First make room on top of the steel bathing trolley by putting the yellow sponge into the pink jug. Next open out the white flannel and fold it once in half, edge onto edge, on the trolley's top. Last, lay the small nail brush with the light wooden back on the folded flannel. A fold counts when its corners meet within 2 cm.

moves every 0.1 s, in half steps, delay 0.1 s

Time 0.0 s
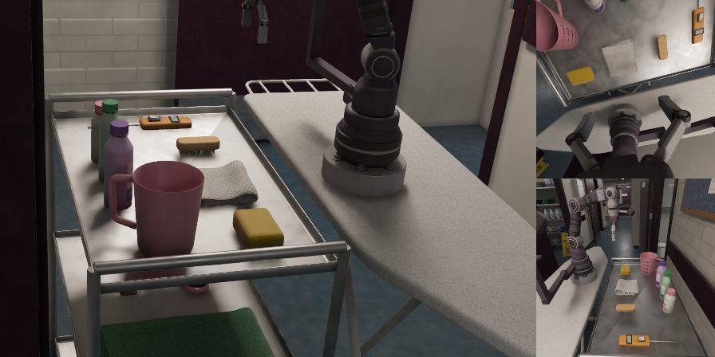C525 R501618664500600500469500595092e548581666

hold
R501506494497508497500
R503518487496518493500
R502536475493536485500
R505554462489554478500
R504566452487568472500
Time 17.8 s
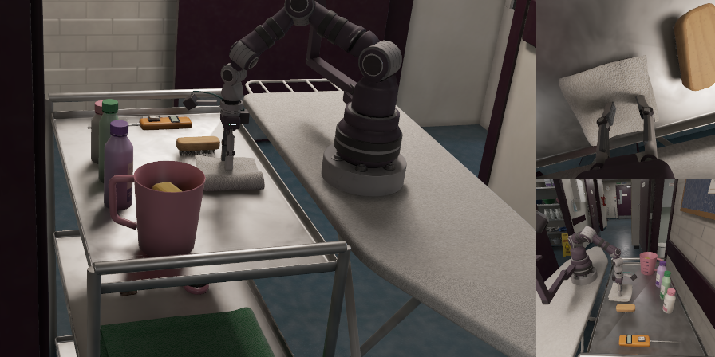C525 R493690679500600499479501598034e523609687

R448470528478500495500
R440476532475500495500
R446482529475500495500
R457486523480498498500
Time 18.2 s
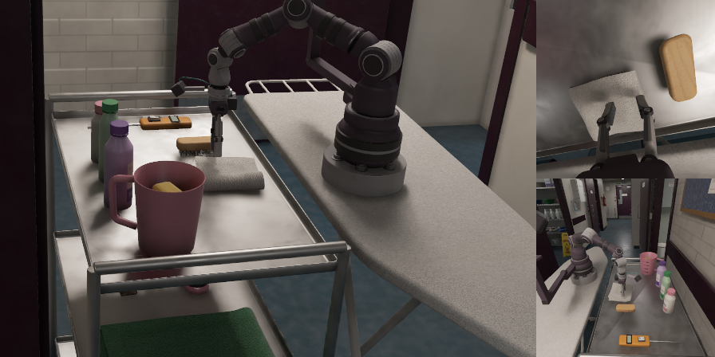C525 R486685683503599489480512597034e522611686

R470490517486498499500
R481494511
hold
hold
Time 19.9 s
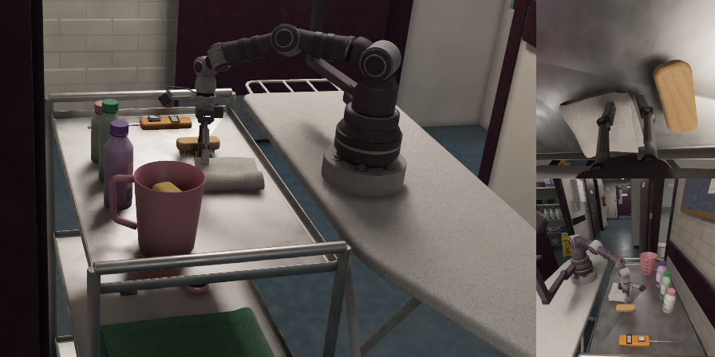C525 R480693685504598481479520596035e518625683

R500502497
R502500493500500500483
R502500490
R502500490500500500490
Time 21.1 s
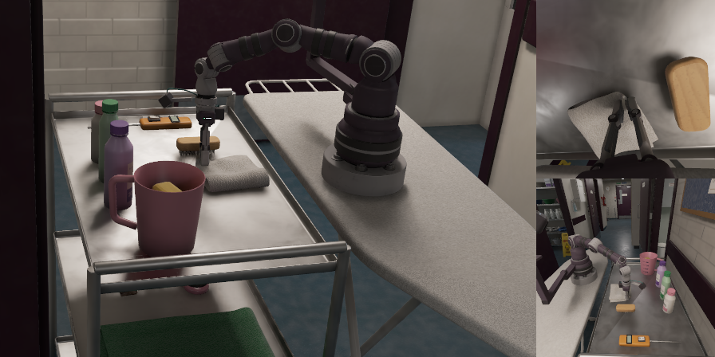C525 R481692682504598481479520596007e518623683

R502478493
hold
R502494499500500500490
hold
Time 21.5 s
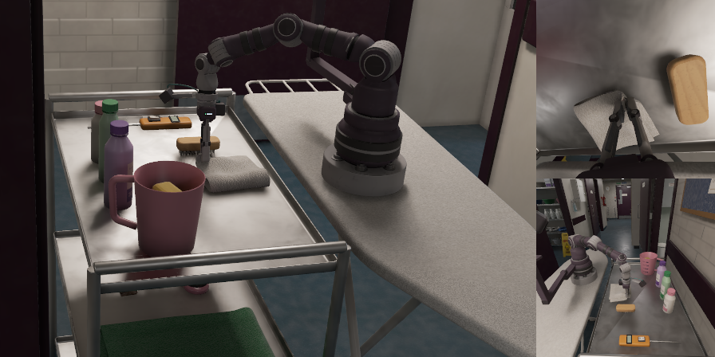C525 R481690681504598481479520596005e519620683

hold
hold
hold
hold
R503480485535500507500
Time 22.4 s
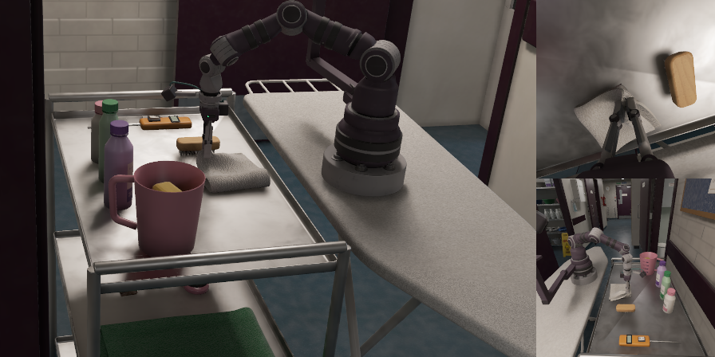C525 R482685676499599510479490597004e519612678

R545478314511498504500
R549496297490498498500
R552512295476500494500
R547534320470500492500
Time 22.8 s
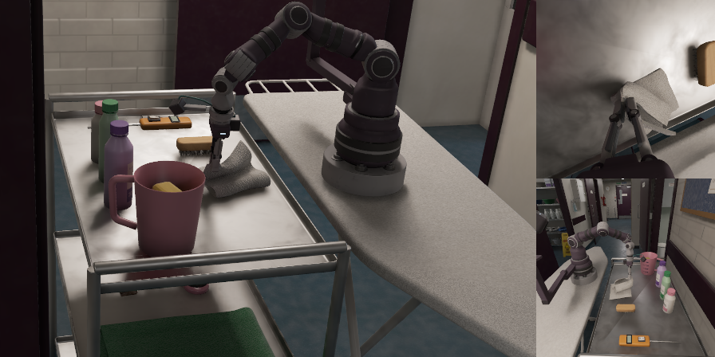C525 R488681648495598519478480596004e519609662

R536560371467500491500
R521568425470500492500
R509554464
hold
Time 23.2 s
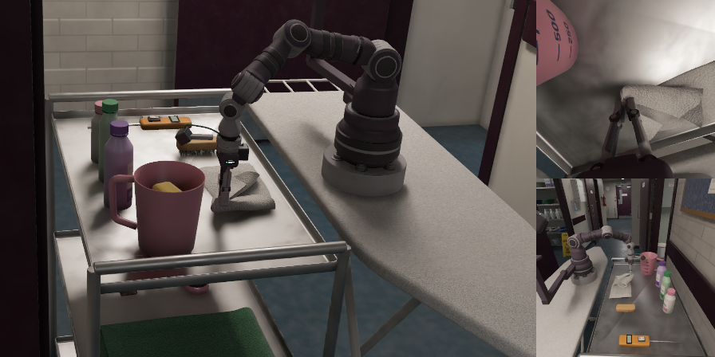C525 R493689629499600504477496597004e519615652

hold
hold
hold
hold
hold
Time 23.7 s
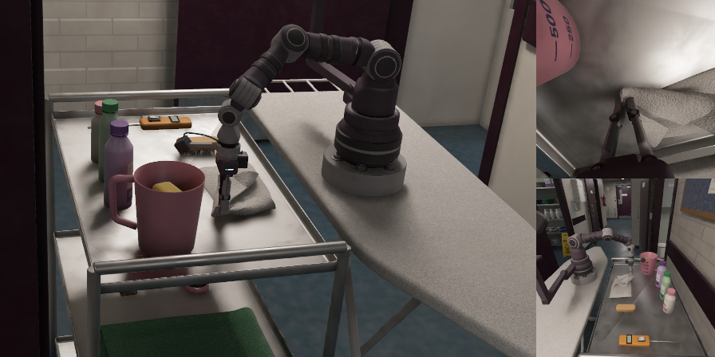C525 R494691628500600501477499597004e518617653

hold
hold
R500500500498500501522
hold
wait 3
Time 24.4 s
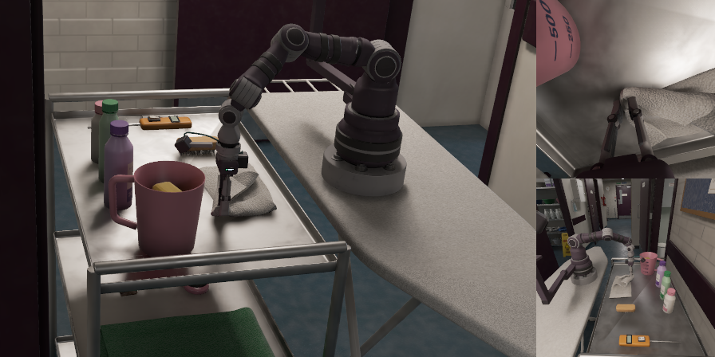C525 R494691628500600500477500597012e518617654

hold
hold
R502488499
R500472497e503488503
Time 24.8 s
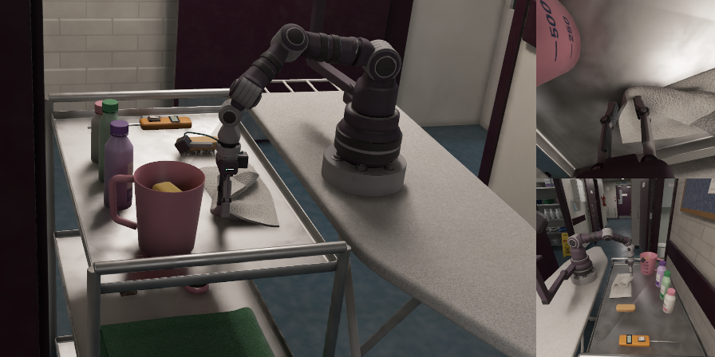C525 R494691628499600500477500597026e518617654

R500450497502498499500e504474505
R499434498502492499497
R497440513500472500500
R492456530500448500500
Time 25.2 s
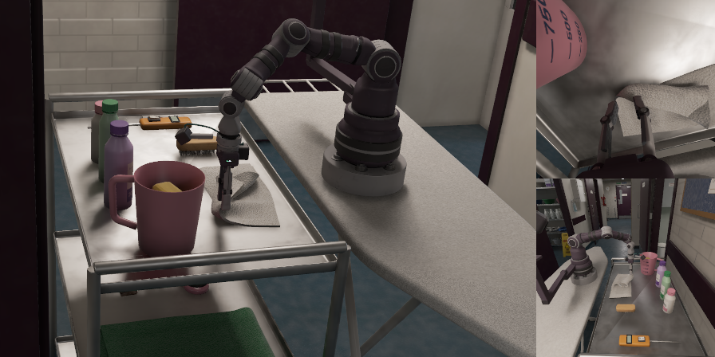C525 R494685628500600500476500597026e518614654

R489476549500426500500
R486488558500412500500
R486492564502404499500
R484494565502402499500
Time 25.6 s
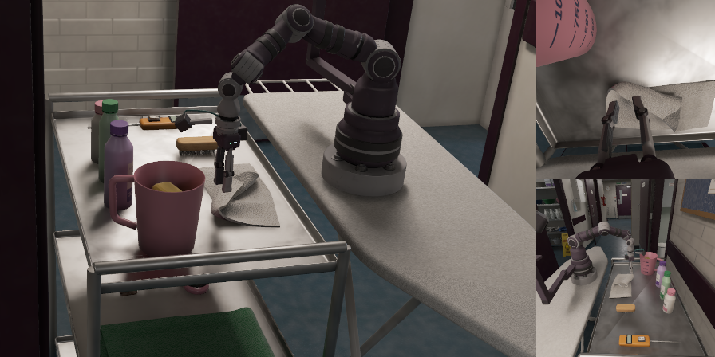C525 R492680633500600500447500585023e519608659

R483496567502402499500
R483496567500402500497
R483496567500402500500
R484496565500402500500
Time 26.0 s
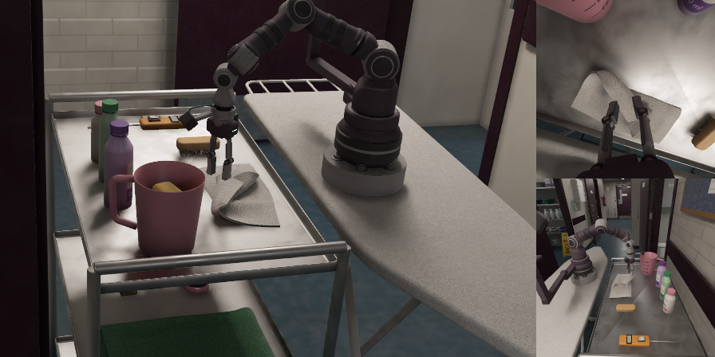C525 R490679643500600500412500548023e520605663

R483498567500402500500e505492527
R484502568500402500500
R483508574500404500500
R484518578500406500500
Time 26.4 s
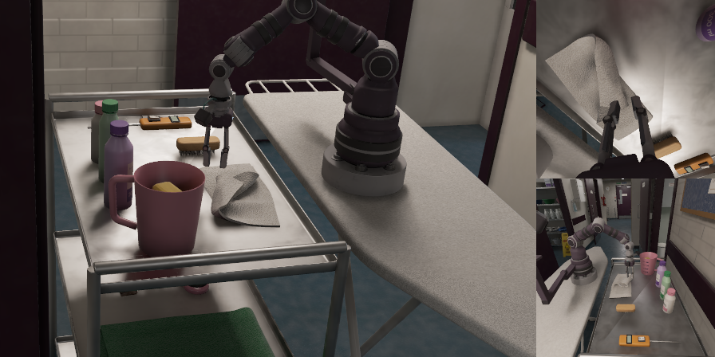C525 R488679652500600500400500505020e521603667

R487522571500418500500
R489520556500436500500
R494514539501458502500
R496510524501476502500
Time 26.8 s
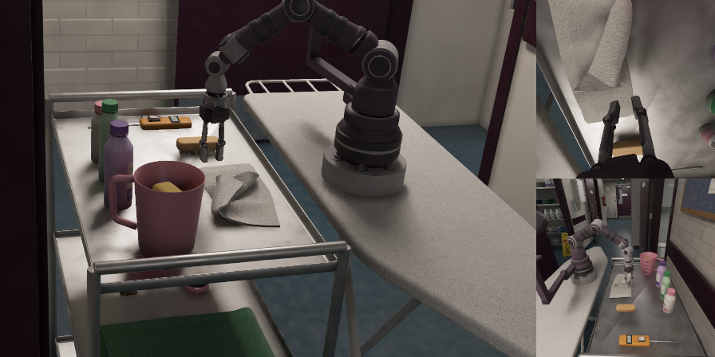C525 R485681664500600500411500455020e521604671

R499506514501488502500
R499504506500494500500
hold
hold
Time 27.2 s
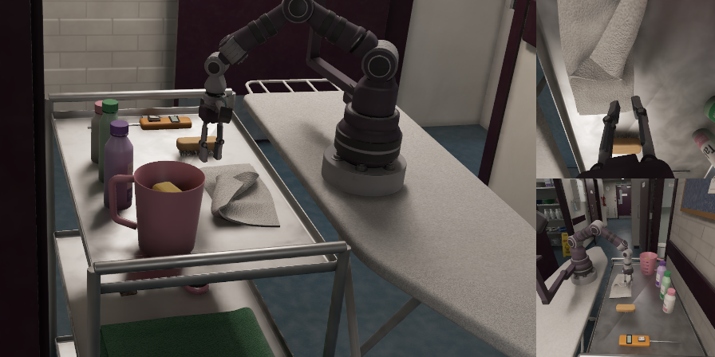C525 R485683667500600500416500446020e521605671

hold
R501514502500498500500
R503530503
R510548502500496500500
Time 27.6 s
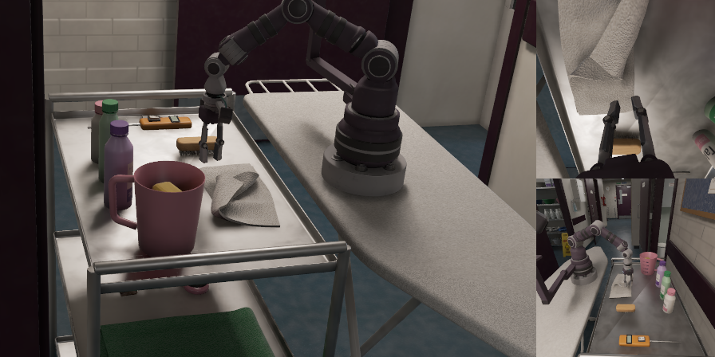C525 R485684667500600500416500445020e520605672

R517554499500494500500
R534544485
R551528470
R562514459
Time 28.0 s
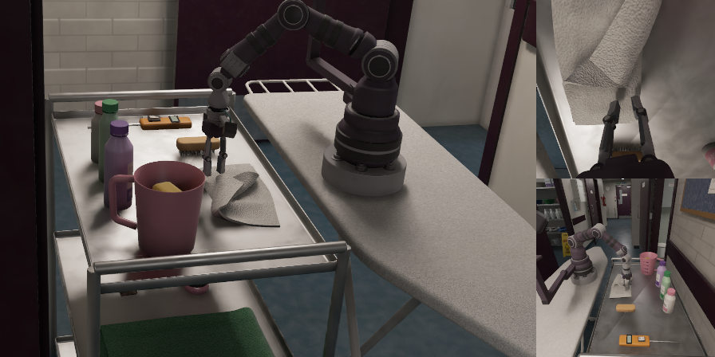C525 R488691666500600500418500443020e519609672

R570506452500502500500e510476494
R571502451500506500500e510476494
R573500450500508500500
R571500448500512500500
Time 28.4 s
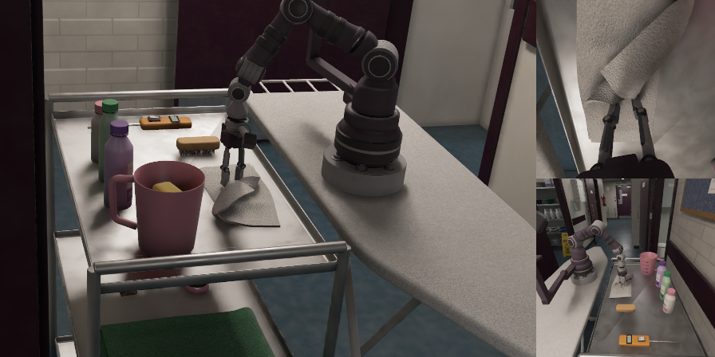C525 R498692659500600500417500444020e520605671

R570498444500514500500
R566498442500516500500
R562496437500518500500
R554490434499518498500
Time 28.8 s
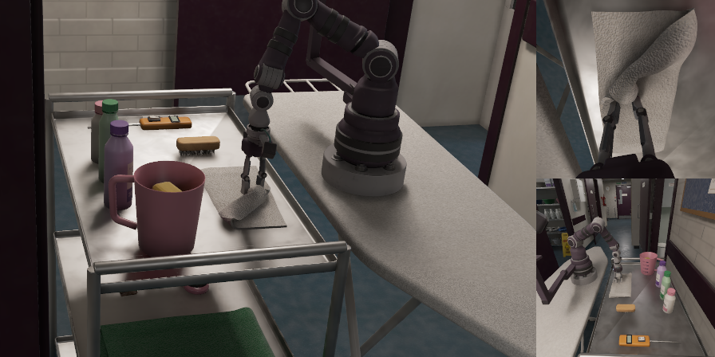C525 R508692651499600500413500450020e521603668

R547480432499520498500
R532460442499516498500
R517442455500514500500
R505438472
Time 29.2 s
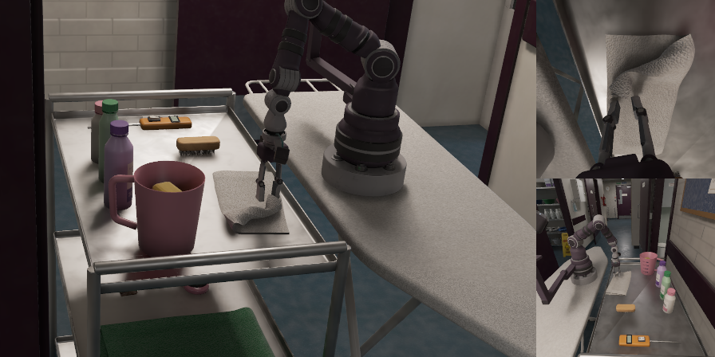C525 R515688641500600500409500459020e523601662

R500446482500506500500
R499464490
R499478493
R500488497
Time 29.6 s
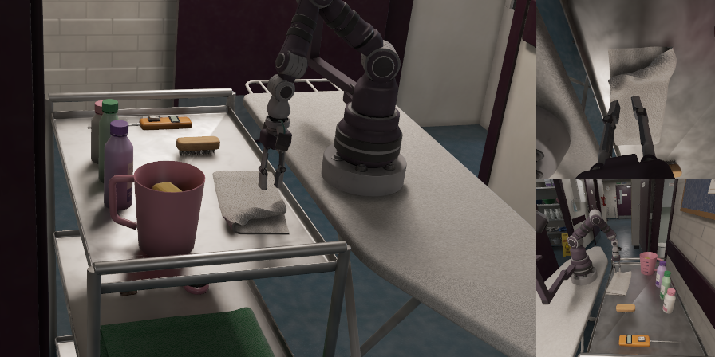C525 R515681638500600500407500462020e527595661

R499494498
hold
hold
hold
R493506514500506500507
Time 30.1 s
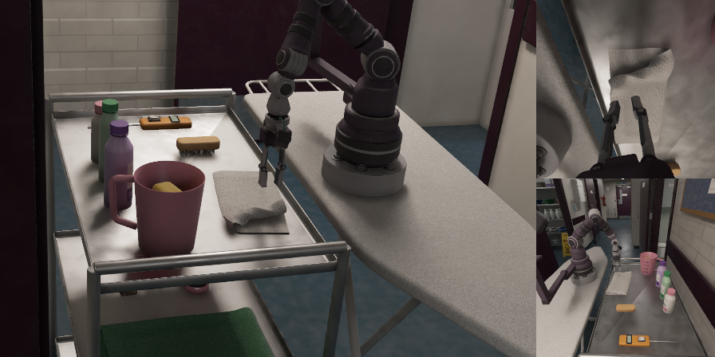C525 R515679638500600500407500462020e528594661

R483514530500510500520
R468526553500518500500
R457534570500522500527e476526540
R454544575500524500500
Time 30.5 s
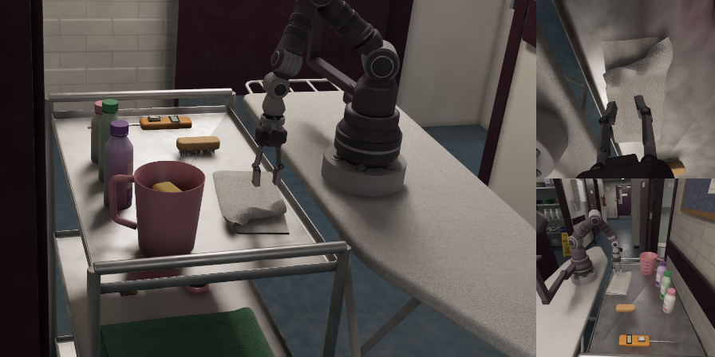C525 R512682642500600500405500468034e527595663

R457548573500522500500
R469550557500516500500
R479550541
R486544530
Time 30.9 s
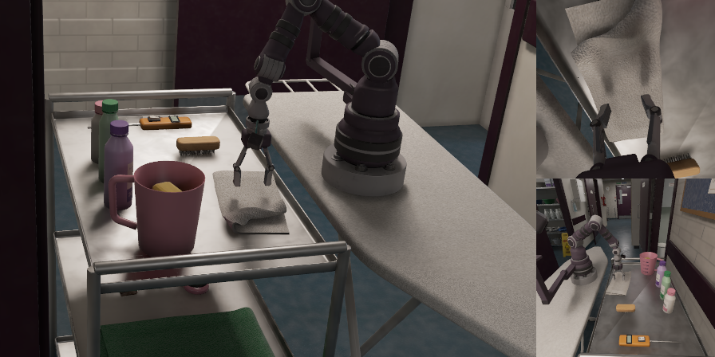C525 R506689653500600499402500478050e523600669

R486538524
R480526529
R473514536
R468506543501498502500
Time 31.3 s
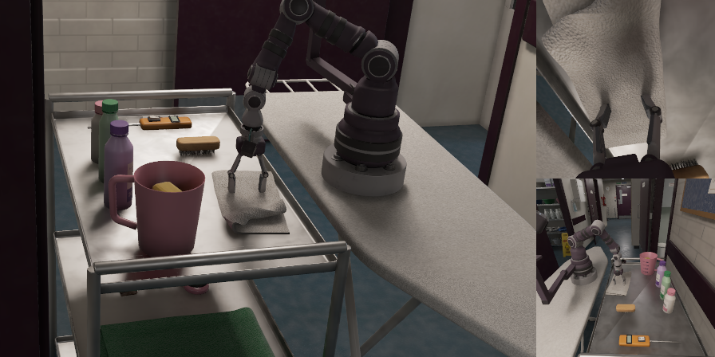C525 R504694657500600500402500479050e520605671

R465500545
R472488539
R482474531500498500493
R502458514
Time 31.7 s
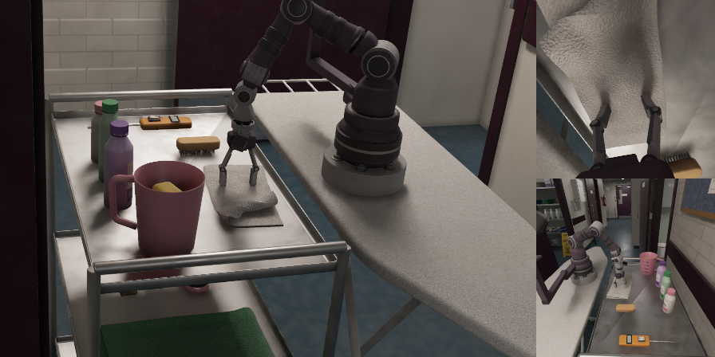C525 R499694663500600500402500478050e520606673

R523448502500500500490
R549456490500504500485
R567468483500506500485
R567482483
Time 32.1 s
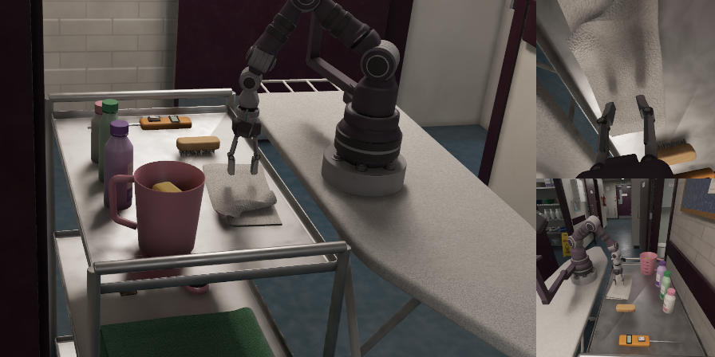C525 R503687664500600500402500479031e524600674

R558490485e517478502
R539496491502502499500e510488502
R526498494
hold
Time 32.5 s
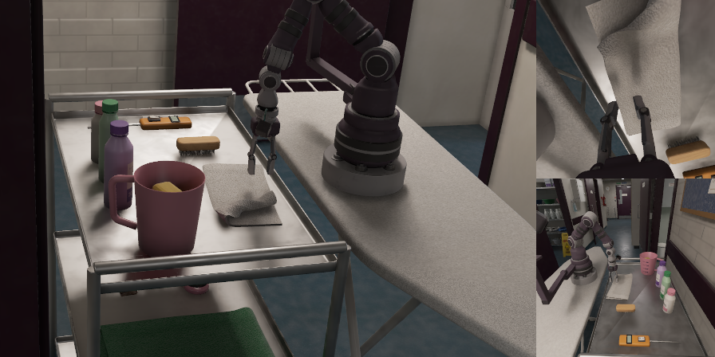C525 R511685661500600500402500481026e527596674

hold
hold
hold
R508510494498500504500
R515520487498500510500
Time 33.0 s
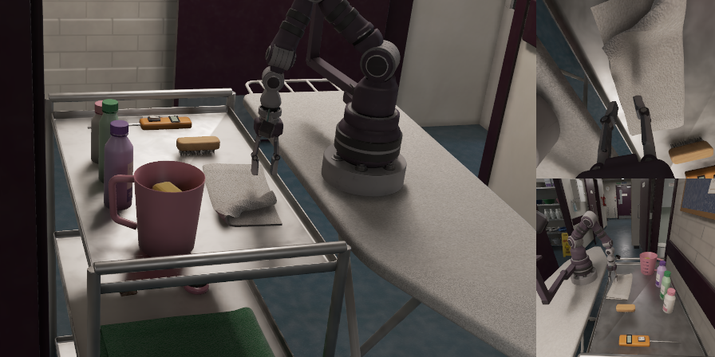C525 R512685661500600500402500481026e527595674

R520534483497500513500
R520540483497500513500
R514540488
R508532494
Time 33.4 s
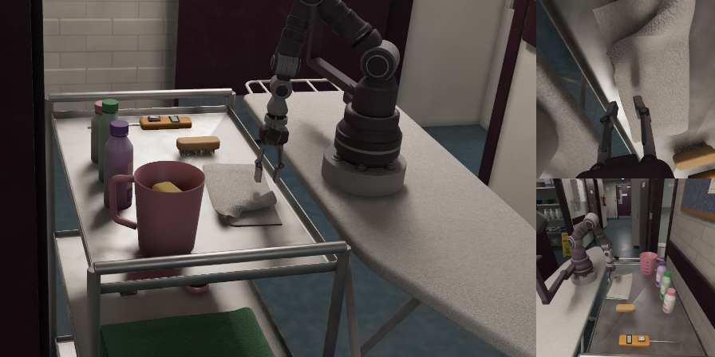C525 R515689659495600499402495481026e525598674

R503524497
R502514499498500501500
hold
R500504500498500501493
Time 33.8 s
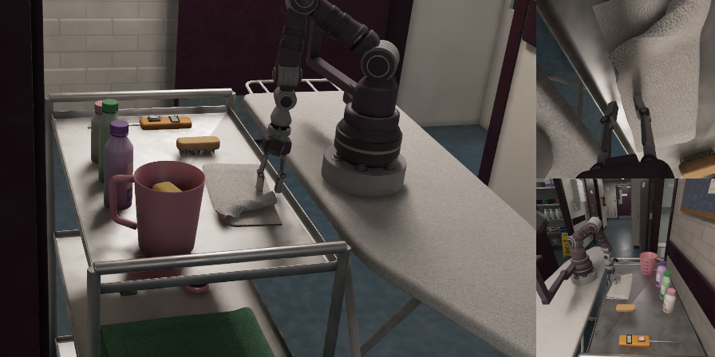C525 R516694658493600499402493481026e523602673

R497502500
R496502498500500500487
R493500498
R493500498500500500492
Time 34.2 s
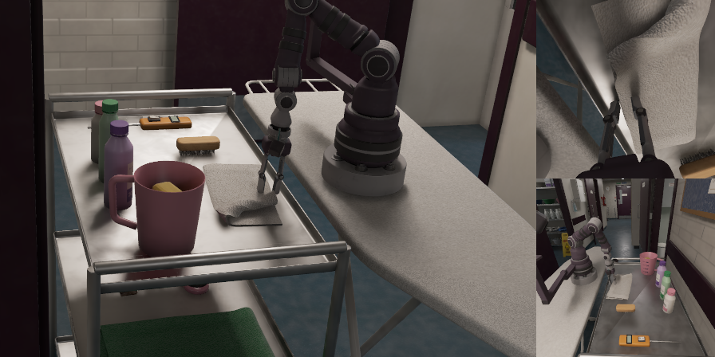C525 R515694658492600498402492481016e522602673

R492500499
R490500498500500500494
R492502499
R492502499
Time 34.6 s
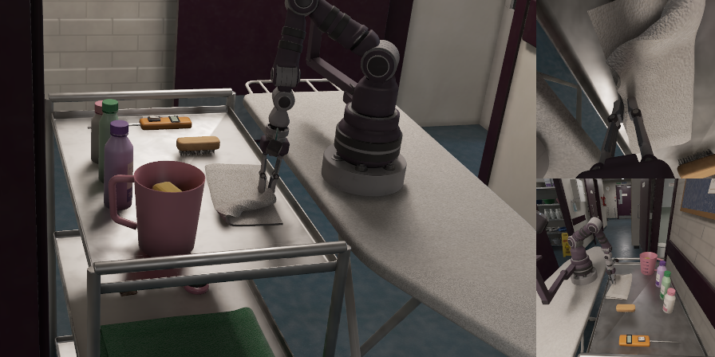C525 R514694658492600498402492481007e522602673

hold
R496500498
R496488498
R493476498
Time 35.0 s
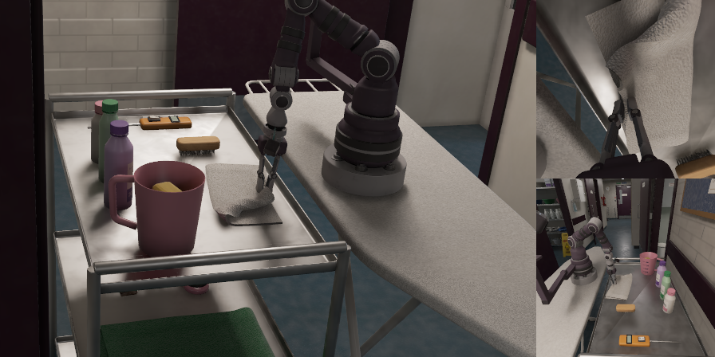C525 R513694658493600498402492481007e522602673

R494476499
hold
hold
hold
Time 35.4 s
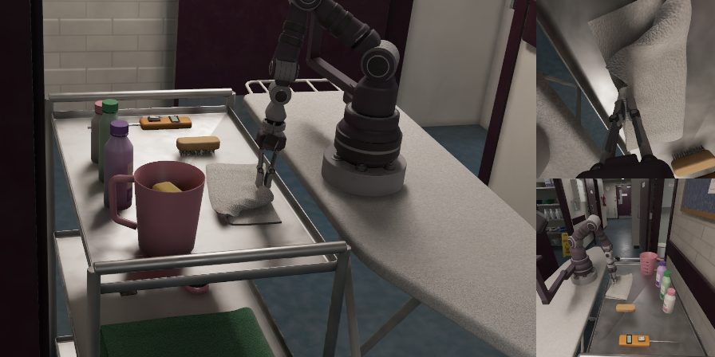C525 R513691658493600498402492481005e524599673

hold
R503508500
R506516501500500500510
R506516501
hold
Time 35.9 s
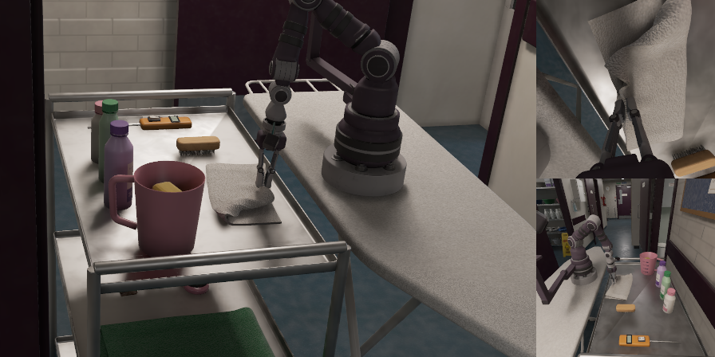C525 R513691658493600498402492481005e524600673

hold
R501502502
hold
hold
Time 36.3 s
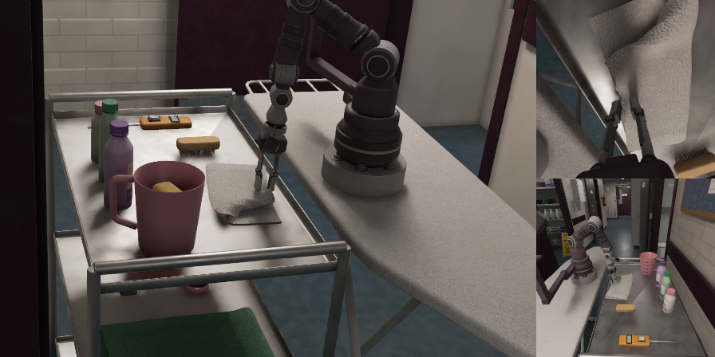C525 R513693658493600498402492481015e523601673

hold
R500500500500500500485
hold
hold
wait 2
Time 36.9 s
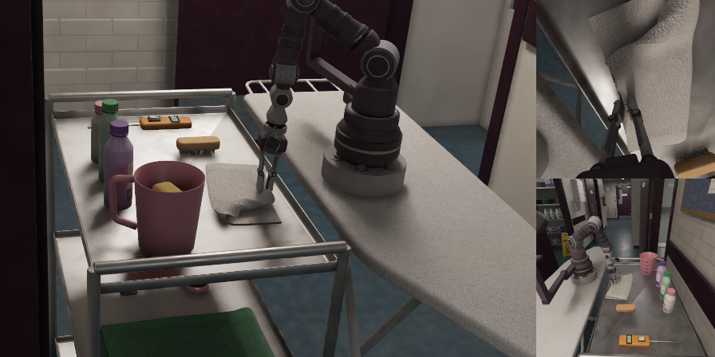C525 R513693658493600498402492481005e523601673

hold
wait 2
R500498500
R496488498
R493478498
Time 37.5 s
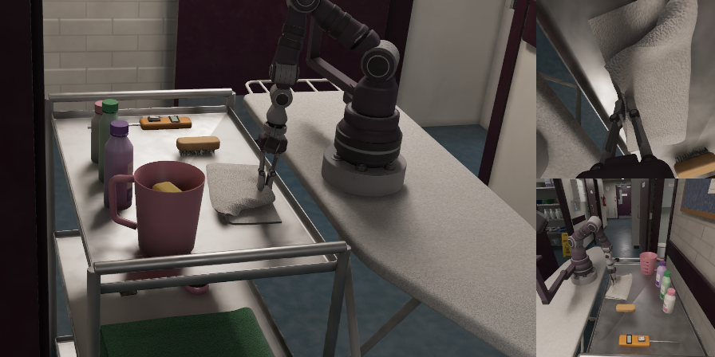C525 R513692658493600498402492481004e523601673

R493478498
hold
hold
R500498500
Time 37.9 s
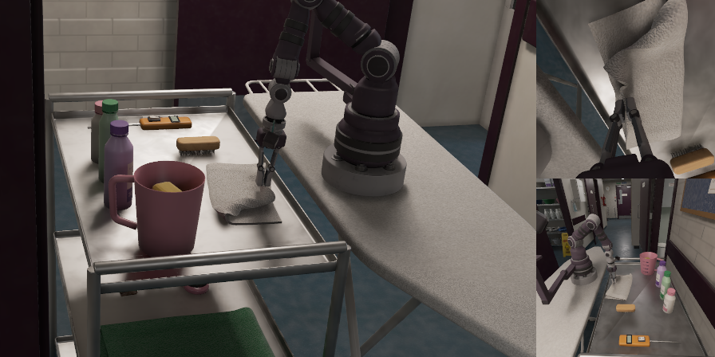C525 R512690658493600498402492481003e525598673

hold
hold
R469492494504502483500
R439482489509502467500
R409478482508502462500
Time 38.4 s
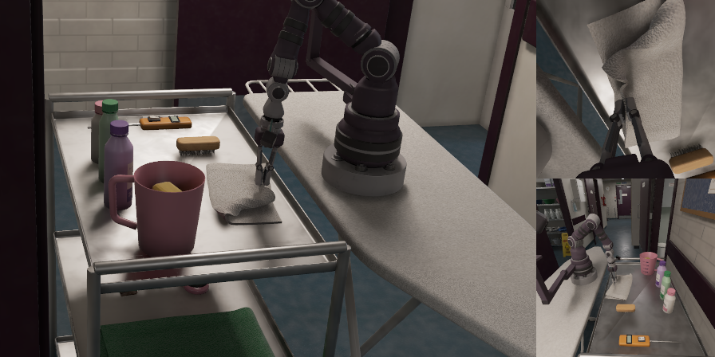C525 R511689657496600499402496481003e525598672

R397480479506502466500
R393484478502502475500
R390486477
R393488478500500500500
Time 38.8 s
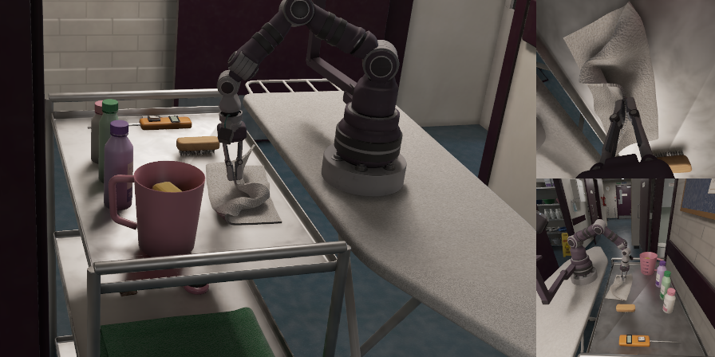C525 R495686655514599503403514482003e520605667

R393490478499500511500
R394490479497500518500e488582463
R381492477494500536500
R366494474490498563500
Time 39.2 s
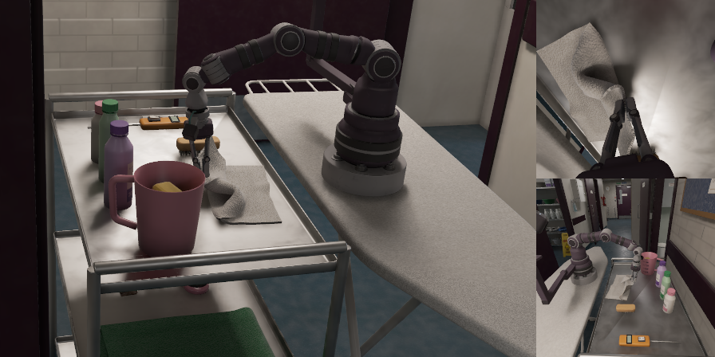C525 R479685651511599501402511483003e517617659

R376514476488498570500
R407540482488498560500
R446550488491500539500
R473538496
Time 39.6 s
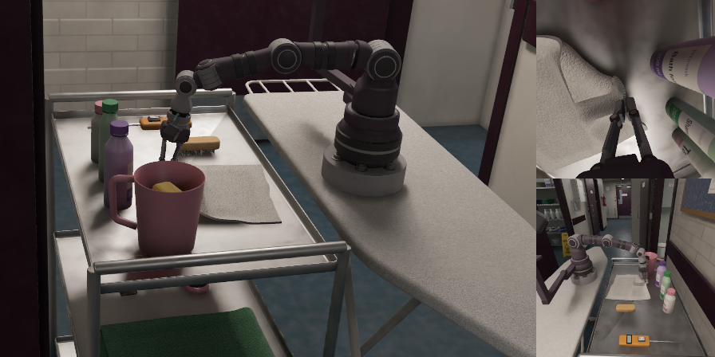C525 R463688648480598497404480482003e516625658

hold
hold
hold
hold
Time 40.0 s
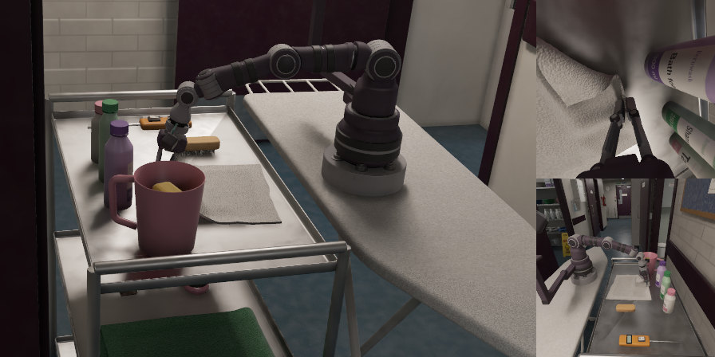C525 R460691648474597495405474482003e516628658

hold
hold
hold
R500500500500500500521
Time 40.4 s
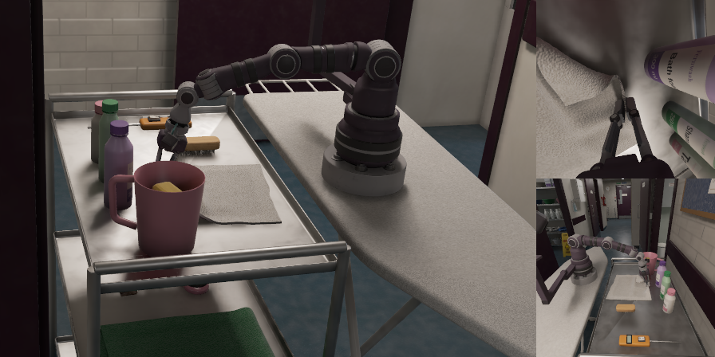C525 R460691648474596495405474482003e516628658

hold
hold
hold
hold
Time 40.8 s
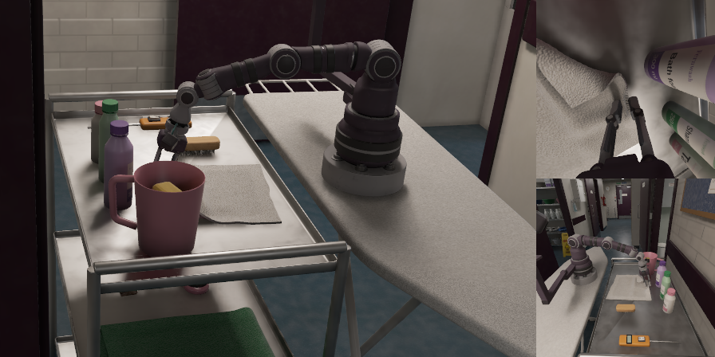C525 R460691648474596495405474482017e516628658

hold
R499498498
R499486498
R499472498499502498500
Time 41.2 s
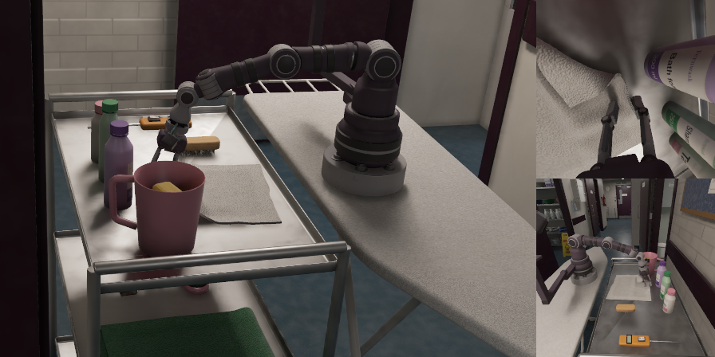C525 R460691648474596495405474482024e516628658

R510458502492512494500
R525454505481524487495
R543460508471538478500
R557472509463548471492
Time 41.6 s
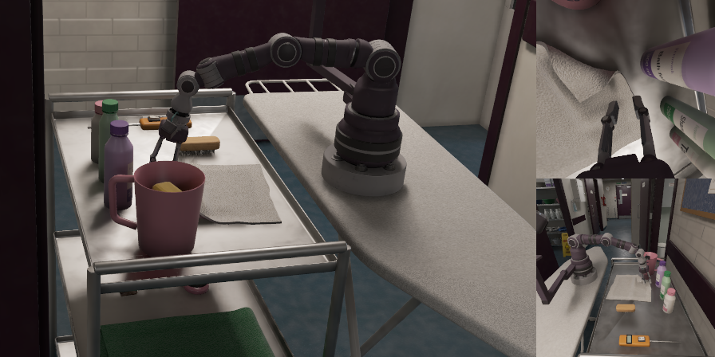C525 R462686648477597492403476490024e516623659

R566482510459556469500
R573492509458560472500
R576506504462562480500
R577520498468562487500
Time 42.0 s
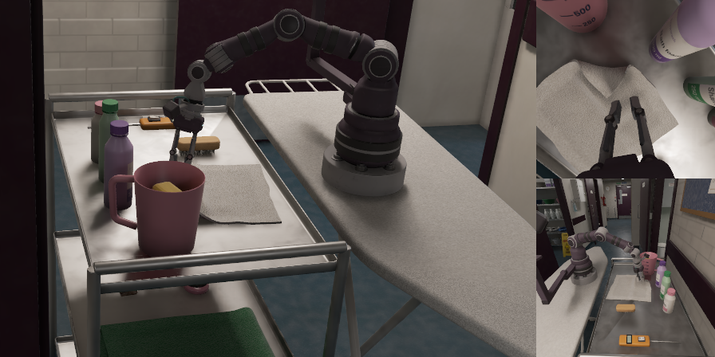C525 R472683650487596476403492522016e517613669

R567524493476554494500
R553522492485542497500
R536516493492528499500
R520510496496516501500
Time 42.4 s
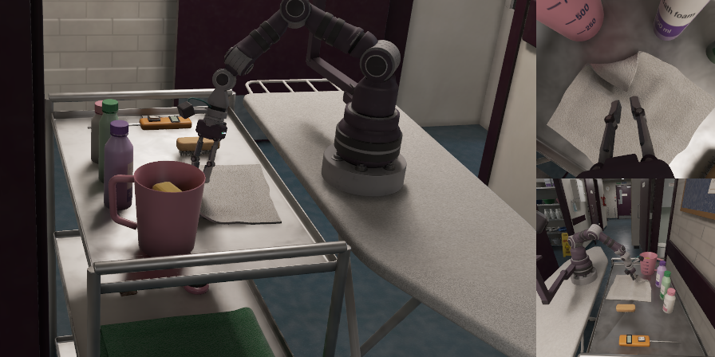C525 R481686649482593469413500549016e520609678

R512506498
hold
hold
hold
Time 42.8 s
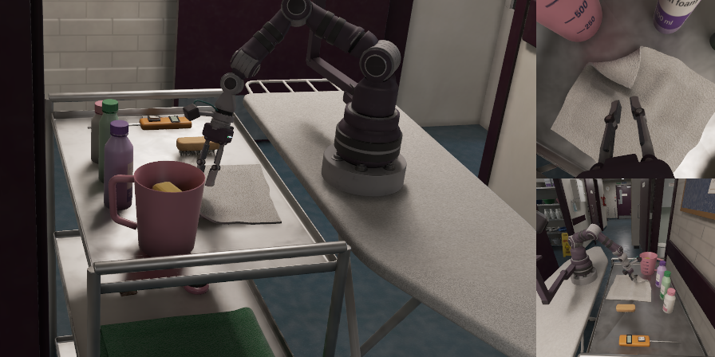C525 R483687649480593468415500553016e521608679

hold
R499516498497500500500
R495532494494500502500
R484536474
R470530452495500504500
